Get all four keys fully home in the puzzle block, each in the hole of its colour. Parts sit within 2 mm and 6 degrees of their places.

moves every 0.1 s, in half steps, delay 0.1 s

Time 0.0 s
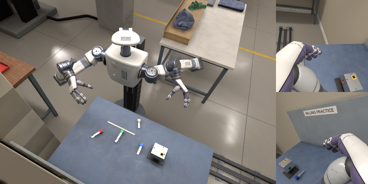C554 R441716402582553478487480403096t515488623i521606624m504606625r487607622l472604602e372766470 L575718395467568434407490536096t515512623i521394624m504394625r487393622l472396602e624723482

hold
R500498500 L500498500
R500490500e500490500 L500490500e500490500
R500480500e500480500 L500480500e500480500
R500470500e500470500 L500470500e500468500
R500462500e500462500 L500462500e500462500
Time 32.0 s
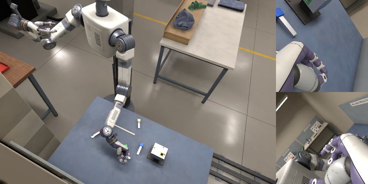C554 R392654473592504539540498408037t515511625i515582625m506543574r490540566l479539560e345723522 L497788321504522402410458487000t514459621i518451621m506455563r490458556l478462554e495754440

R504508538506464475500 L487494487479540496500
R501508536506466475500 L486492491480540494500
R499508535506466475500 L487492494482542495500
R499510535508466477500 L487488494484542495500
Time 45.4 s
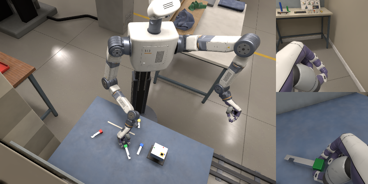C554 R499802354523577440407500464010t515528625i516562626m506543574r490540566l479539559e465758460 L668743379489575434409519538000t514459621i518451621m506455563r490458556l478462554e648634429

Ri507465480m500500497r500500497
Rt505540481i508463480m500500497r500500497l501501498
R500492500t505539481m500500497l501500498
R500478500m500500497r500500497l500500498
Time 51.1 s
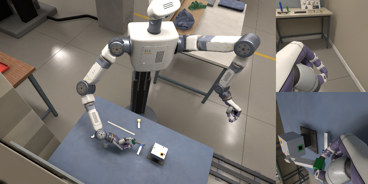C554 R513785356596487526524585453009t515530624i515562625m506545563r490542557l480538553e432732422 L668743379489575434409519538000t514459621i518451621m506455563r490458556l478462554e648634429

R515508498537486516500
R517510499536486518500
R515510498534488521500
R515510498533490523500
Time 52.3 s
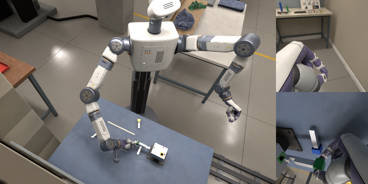C554 R520790355593502536498600499009t515530624i515562625m506545563r490542557l480538553e442725405 L668743379489575434409519538000t514459621i518451621m506455563r490458556l478462554e648634429

R500500500
hold
R506500499
R514500497
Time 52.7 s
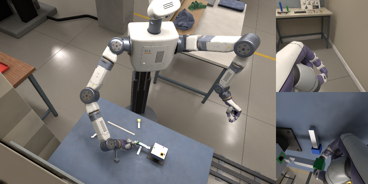C554 R520790355593502536498600500009t515530624i515562625m506545563r490542557l480538553e442725405 L668743379489575434409519538000t514459621i518451621m506455563r490458556l478462554e648634429

R519498496
R515500495
R510500495
R507500497
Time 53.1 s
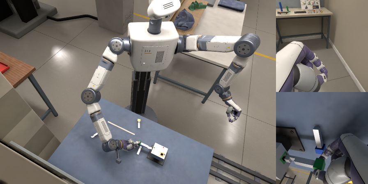C554 R523790354593502536498600500009t515530624i515562625m506545563r490542557l480538553e445726404 L668743379489575434409519538000t514459621i518451621m506455563r490458556l478462554e648634429

R507498497
R507500497
R508500495
R509500496
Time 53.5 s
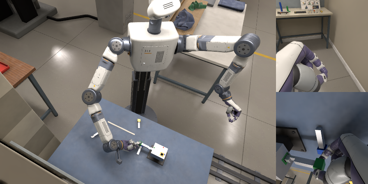C554 R524790354593502536498600500009t515530624i515562625m506545563r490542557l480538553e446726403 L668743379489575434409519538000t514459621i518451621m506455563r490458556l478462554e648634429

R507498497
hold
hold
hold
R507500497
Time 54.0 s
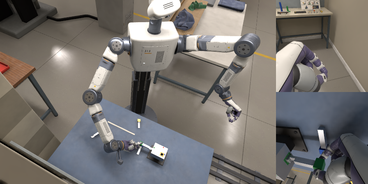C554 R525790353593502536498600500009t515530624i515562625m506545563r490542557l480538553e446726403 L668743379489575434409519538000t514459621i518451621m506455563r490458556l478462554e648634429

R514500492
R524500489
R526500488498500499500
R530500486
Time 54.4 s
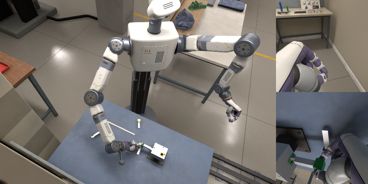C554 R529790351593502536498600500009t515530624i515562625m506545563r490542557l480538553e450726401 L668743379489575434409519538000t514459621i518451621m506455563r490458556l478462554e648634429

R533500485
R536498485
R536498485
R534498484
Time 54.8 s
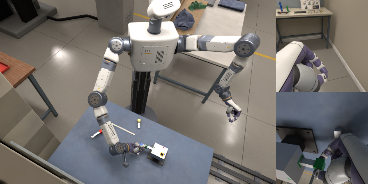C554 R536790348593502536498600499008t515531624i515563625m506545563r490542557l480538553e457727399 L668743379489575434409519538000t514459621i518451621m506455563r490458556l478462554e648634429

R533498485
R532498487
R526498488
R520498491498502499500
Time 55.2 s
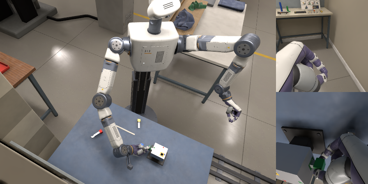C554 R541790346593502536498600499008t515531624i515563625m506545563r490542557l480538553e463727396 L668743379489575435409519538000t514459621i518451621m506455563r490458556l478462554e648634429

R513498494
R508498498
hold
hold
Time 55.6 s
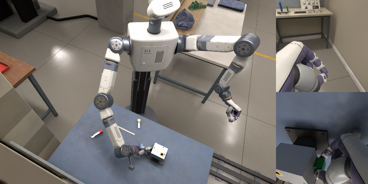C554 R542790346594502535498600499008t515531624i515563625m506545563r490542557l480538553e465727396 L667742379489575434409519538000t514459621i518451621m506455563r490458556l478462554e648634429

hold
R504498500t504530487i506469486l500500501 L508504510502500508500t503496498i502508495m500502508r500501507l500498505e521496530
R503498499t501511497i502489497e500494496 L512506522504500517500t501526503i498472504e539494558
R502498501t500499500i500501500l501500500e500494496 L516512534504500527500t500533503i497465504m500501507l500499504e544494566
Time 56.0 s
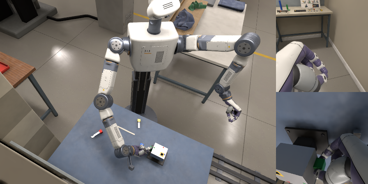C554 R542790345593502535499600499009t515531624i515563626m506545563r490542557l479538554e464727396 L668743381485575435408514538000t515463622i519448622m506457569r491459562l478461558e651633434

Rt500497500i500503500l501500500e499496497 L517520544505500534500t500527502m500500506e544500566
R499500502t500495500i500504500 L512532552502500537500r500500502l501500501e552518575
R494500501t500482500i500515499m500498503r500499502l500500502 L501544558497500538500i500497500l501500501e563538587
R485498498491500499500t501478500i500520499m500498507r500498506l500501504 L487552558488502537500r500500502e568562591
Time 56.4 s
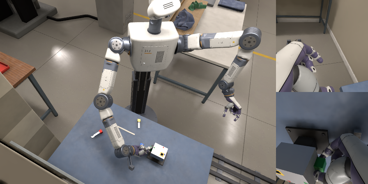C554 R542789345594502535499600498025t514519624i515576626m506543565r490541558l479538555e463726396 L669750391466568435408490538038t515490624i515417625m506457575r491459565l479461560e662636448

R475496494482500498500t501486500i500513499m500499509r500500505 L478558557482500536500t500499500e567582592
R468492487472500499500t500496500i500503500r500500503 L469558556475498532500i500501500e560596592
R464490482465502499500m500501504r500500502l500500502 L461554558469498526500e549604590
R460490477460504500500r500500502 L455546564467496519500
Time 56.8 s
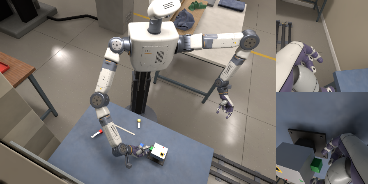C554 R537788343594507534499598482038t515511624i515583625m506543573r490541562l479538558e455726398 L664759401455551426411479540037t515489624i515417626m506457575r491459566l479461560e673654466

R455492478457504504500i500499500r500500502l500500501 L448540567464492512500
R452492482458504506500m500500501r500500502 L439530570464488501500
R449492484459506509500l501501501 L431524572467484489500
R445492486460506510500r500500502 L421518561476484478500
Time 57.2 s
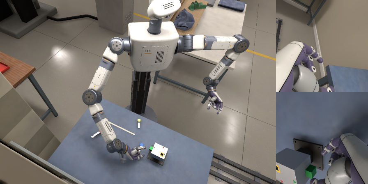C554 R528787339594520528495589455037t514511624i515583625m506544574r490541565l479539559e444724403 L652764414460531414408486538037t515489624i515417626m506457575r491459566l479461560e676678489

R439494487460508510500r500499501 L412516541486484470500
R435494490459508512500e437480531 L399512509497486467500
R433496493461508513500e439476532 L393510482505488465500
R428494497461508513500e440474535 L395506457510494469500
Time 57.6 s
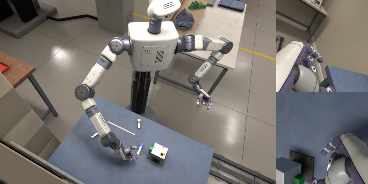C554 R515787337593533516485573433037t514511624i515582625m506543574r490540566l479539560e432720409 L634767417476534409404508528037t515489624i515417626m506457575r491459566l479461560e666702509

R423494501461508513500 L397502442515498472500
R420492506458508514500 L403498429517500477500
R419488508459508512500 L409496423516500482500
R418484510461506513500 L415496418519500486500
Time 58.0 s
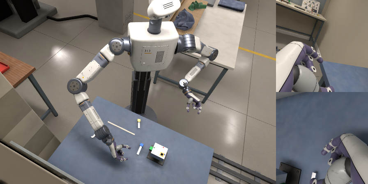C554 R500785337590544500476550417037t514511624i515582625m506543574r490540566l479539560e420715418 L616768404484546413406520528037t515489624i515417626m506457575r491459566l479461560e652726510

R416478508461502513500 L420498414521498490500
R419470505460500515500 L422502410527496496500e421596419
R417466500460500518500 L425510410531496500500e416588404
R419458493464498520500 L430516416535496505500e418572401
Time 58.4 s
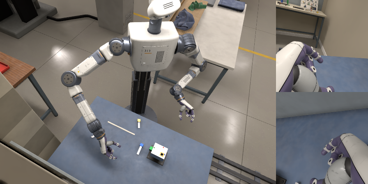C554 R483780337585551486471523407037t514511624i515582625m506543574r490540566l479539560e411711427 L600768387488560421406519529037t515489624i515417626m506457575r491459566l479461560e636745496

R417450490466498523500 L437518424536496511500
R412434489470498528500 L446512432532500513500
R413430495477498533500 L458506440526504514500
R421426502484500533500 L471498453517506511500
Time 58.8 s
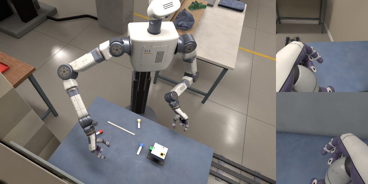C554 R466769335574563476471499404037t514511624i515582625m506543574r490540566l479539560e405705437 L589772374483574435405505531037t515489624i515417626m506457575r491459566l479461560e623753478

R436430507491500530500 L480494464509506508500
R456446510495500523500 L491494480504504505500
R471460508498500518500
R485480505
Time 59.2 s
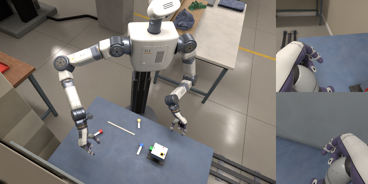C554 R455758336562574473472489405037t514511624i515582625m506543574r490540566l479539560e401698443 L586771369478576439406500534037t515489624i515417626m506457575r491459566l479461560e620754473

hold
hold
hold
B499498497
L500500500 B496493488
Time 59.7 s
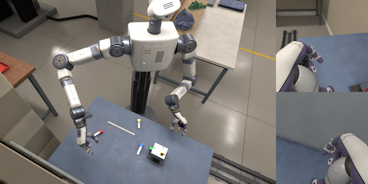C554 R454757336562574473472489405037t514511624i515582625m506543574r490540566l479539560e400697444 L586771369478576439406500534037t515489624i515417626m506457575r491459566l479461560e620754472

B491486474
B486478460
B482471448
B479465438
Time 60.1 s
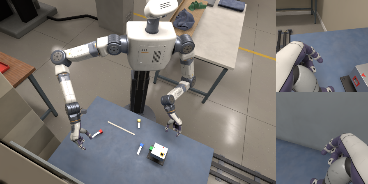C554 R429757350558574467461489408037t514511624i515582625m506543574r490540566l479539560e387697463 L564771368471576442410500544037t515489624i515417626m506457575r491459566l479461560e609754467

B478459431
B479455427
B481453425
R500500500 B485453425
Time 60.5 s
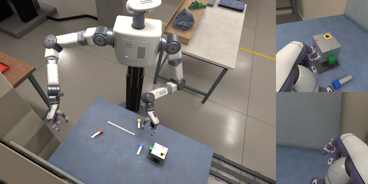C554 R388757378551574456445489417037t514511624i515582625m506543574r490540566l479539560e365697501 L524771371461576448420500560037t515489624i515417626m506457575r491459566l479461560e583754459

B488454427
B490458435
B493463443
B497470454
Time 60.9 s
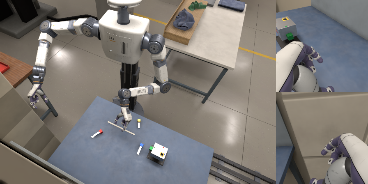C554 R348757414541574447429489430037t514511624i515582625m506543574r490540566l479539560e351697537 L479771379452577457434500575037t515489624i515417626m506457575r491459566l479461560e556754452

B499478465
B500487479
hold
hold
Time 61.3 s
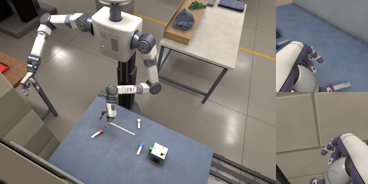C554 R332758430537574443423489437037t514511624i515582625m506543574r490540566l479539560e348697549 L460771384448577462441500581037t515489624i515417626m506457575r491459566l479461560e546754450

hold
hold
hold
hold
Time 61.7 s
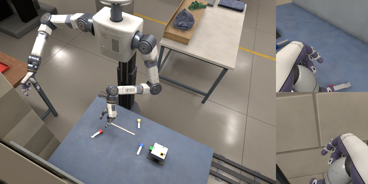C554 R334757429536574443423489437037t514511624i515582625m506543574r490540566l479539560e348697548 L461771383448576462441500581037t515489624i515417626m506457575r491459566l479461560e547754450

hold
hold
hold
L501526503
